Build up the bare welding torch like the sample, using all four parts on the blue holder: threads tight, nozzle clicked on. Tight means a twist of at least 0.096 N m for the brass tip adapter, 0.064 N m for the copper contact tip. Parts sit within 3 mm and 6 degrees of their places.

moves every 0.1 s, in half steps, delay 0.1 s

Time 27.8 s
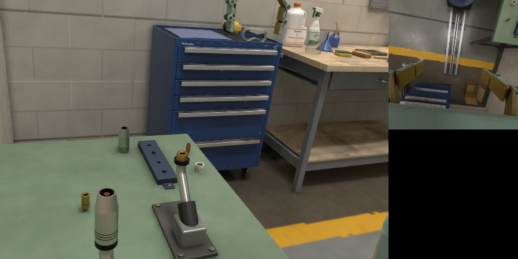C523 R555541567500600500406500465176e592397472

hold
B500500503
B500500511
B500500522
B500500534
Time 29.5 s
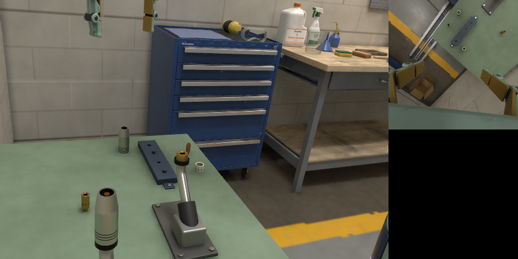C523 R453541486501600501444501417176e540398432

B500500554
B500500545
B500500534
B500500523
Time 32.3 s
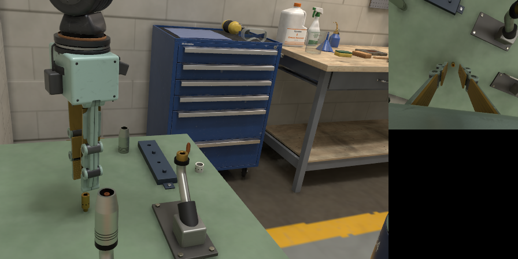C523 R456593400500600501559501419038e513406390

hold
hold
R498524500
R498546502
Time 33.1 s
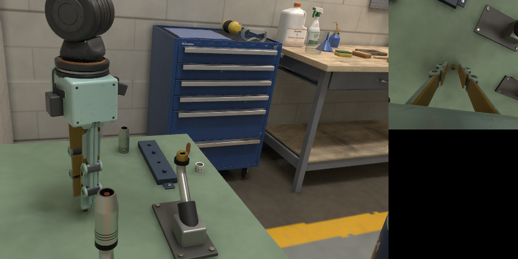C523 R455605401500600500559499419038e506413392

hold
R500502500
hold
R500500500500500500471
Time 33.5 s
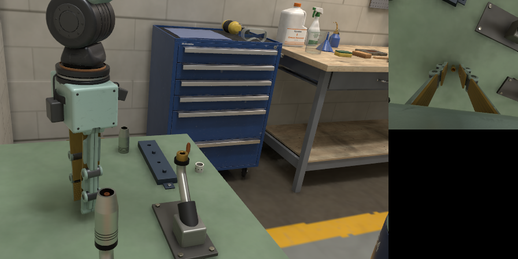C523 R455606401500600500559500419038e505415392

hold
hold
hold
hold
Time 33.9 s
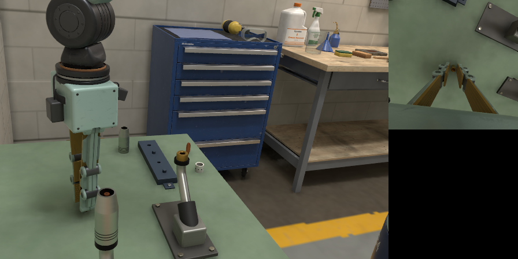C523 R455606401500600500559500419018e505415392

hold
hold
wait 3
R504474500500492500500
R510444501500482500500
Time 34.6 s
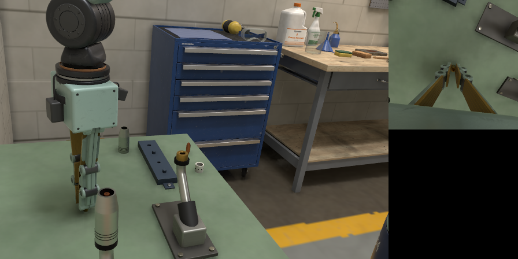C523 R455606401500600500559500419015e505415392

R532420501500472500500
R554414501500466498500
R570414501500462498500
R577418502500462496500
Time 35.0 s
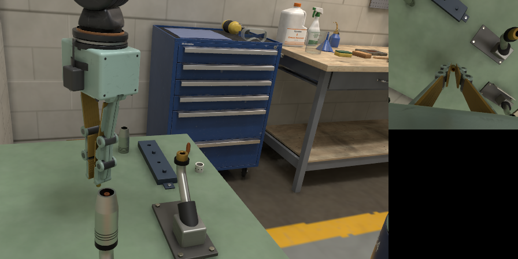C523 R464588401498600500576501435015e518402391

R579424502499462494500
R583424502499462494500
R585428504500462496500
R587432503500462496500
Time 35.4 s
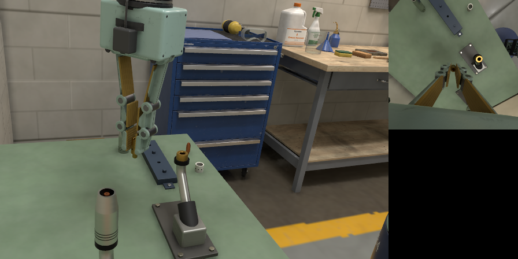C523 R482571401498600500592502460015e538386389

R583446502499462494500
R574460501501464494500
R553486503501470494500
R532506501499478494500
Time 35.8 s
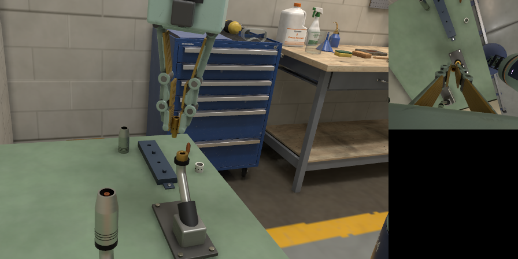C523 R499560402498600500599502487015e559375387

R512512501500490496500
hold
hold
hold
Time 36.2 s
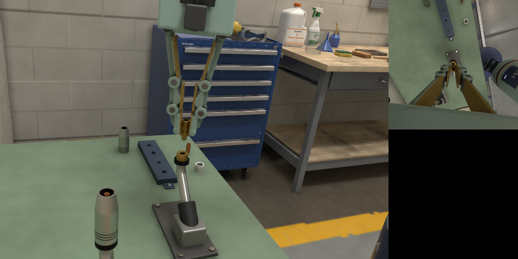C523 R501562402500600500600500494015e559375387

R500516500
R500530500
R500532500500498500500
R502522500
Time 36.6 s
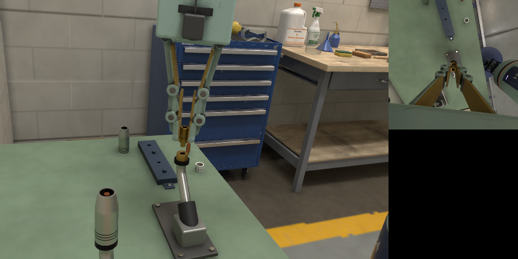C523 R501566402500600500600500494015e556377388

R500516500
R498514500
R500510500
R500508500
